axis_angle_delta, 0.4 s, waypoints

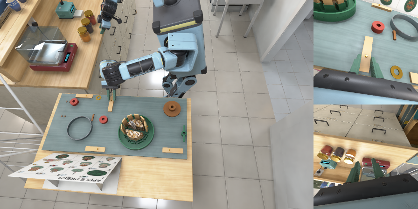R 510 -99 242, 53 -12 -84, -19 95 -26, 34. L 451 317 26, 4 75 -66, 100 -5 0, 27. Base. Camera 103 893 1051, 4 -45 -89, -100 0 -4

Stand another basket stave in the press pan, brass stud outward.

right position: 0.0 0.0 0.0
left position: 1.3 2.6 4.4; rotation: -0.99 0.14 -0.04 2.7; gripper: 0.0
base: 0.0 0.0 0.0
